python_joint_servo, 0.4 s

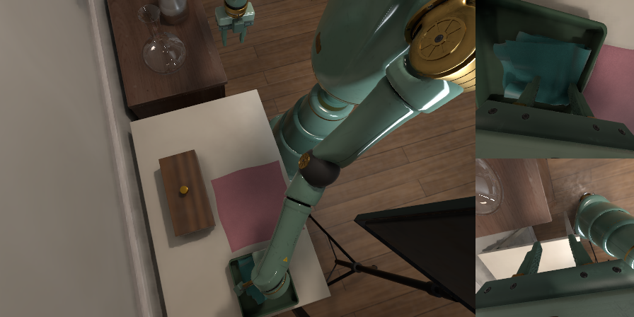R joints 80 29 -112 104 -133 76 -47, 388 -112 1015, 7 2 -100, -95 -32 -7, 50. L joints 28 17 77 52 3 -91 -26, 265 615 854, 0 0 -100, 31 -95 0, 52. Torso joints 533. Base. Camera 351 517 1738, 1 -28 -96, -100 -4 0
right.servo_j([1.393, 0.504, -1.960, 1.817, -2.323, 1.328, -0.824])
right.gripper.move(0.050)
left.servo_j([0.491, 0.302, 1.347, 0.903, 0.061, -1.582, -0.450])
left.gripper.move(0.052)
torso.move(0.533)
base.move(0.000, 0.000, 0.000)

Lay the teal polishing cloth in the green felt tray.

left.servo_j([0.486, 0.315, 1.341, 0.870, 0.059, -1.559, -0.450])
